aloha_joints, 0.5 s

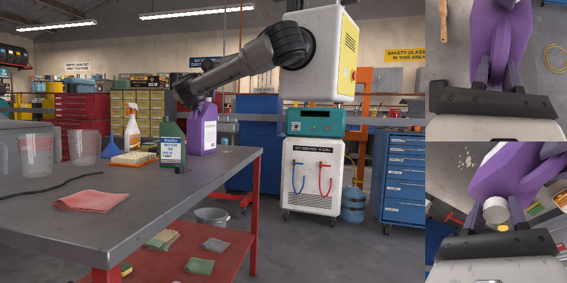R joints 110 26 -125 64 -62 76 47, 665 -246 1180, 0 0 -100, 31 95 0, 43. L joints 69 2 -63 57 93 -55 -45, 652 -139 1128, 10 -81 -57, -99 -12 0, 26. Torso joints 460. Base. Camera -302 1054 1135, 58 -81 -12, -81 -58 2
[1.198, 0.039, -1.092, 0.995, 1.627, -0.967, -0.781, 0.28, 1.912, 0.458, -2.176, 1.121, -1.085, 1.328, 0.824, 0.46, 0.460, 0.000, 0.000, 0.000]

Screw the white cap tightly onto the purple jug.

[1.199, 0.039, -1.092, 0.996, 1.627, -0.967, -0.780, 0.21, 1.920, 0.447, -2.203, 1.108, -1.061, 1.317, 1.313, 0.41, 0.459, 0.000, 0.000, 0.000]
